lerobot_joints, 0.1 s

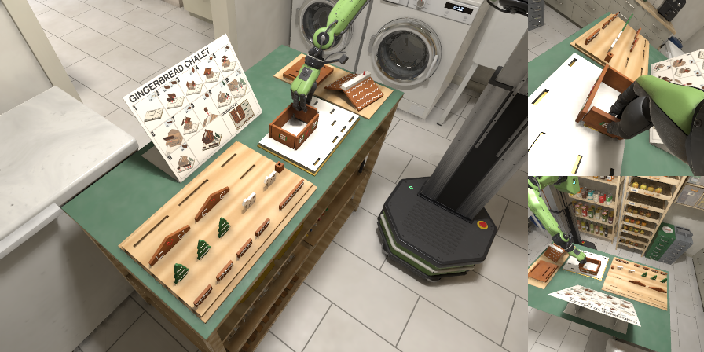R joints -57 110 73 15 112, 449 -582 88, -6 1 -100, 100 -5 -6, 3, tips 15 35 125, 24 53 125, 6 55 125, -10 44 56. Torso joints 760. Base. Camera 1231 -123 836, -48 -40 -78, -63 78 -1
{"j1.pos": -57.0, "j2.pos": 109.6, "j3.pos": 73.3, "j4.pos": 15.2, "j5.pos": 112.2, "grip.pos": 4, "thumb_x.pos": 15.4, "thumb_y.pos": 35.1, "thumb_z.pos": 125.0, "index_x.pos": 23.7, "index_y.pos": 52.5, "index_z.pos": 125.4, "middle_x.pos": 6.0, "middle_y.pos": 54.6, "middle_z.pos": 125.0, "ring_x.pos": -10.4, "ring_y.pos": 43.5, "ring_z.pos": 55.6, "t1.pos": 760.1, "forward.pos": 0.0, "left.pos": 0.0, "turn_left.pos": 0.0}

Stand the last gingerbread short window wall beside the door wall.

{"j1.pos": -57.1, "j2.pos": 109.6, "j3.pos": 73.2, "j4.pos": 15.3, "j5.pos": 112.2, "grip.pos": 0, "thumb_x.pos": 17.4, "thumb_y.pos": 45.1, "thumb_z.pos": 122.0, "index_x.pos": 21.9, "index_y.pos": 45.3, "index_z.pos": 122.7, "middle_x.pos": 6.1, "middle_y.pos": 51.4, "middle_z.pos": 123.8, "ring_x.pos": -10.4, "ring_y.pos": 43.5, "ring_z.pos": 55.5, "t1.pos": 758.0, "forward.pos": 0.0, "left.pos": 0.0, "turn_left.pos": 0.0}
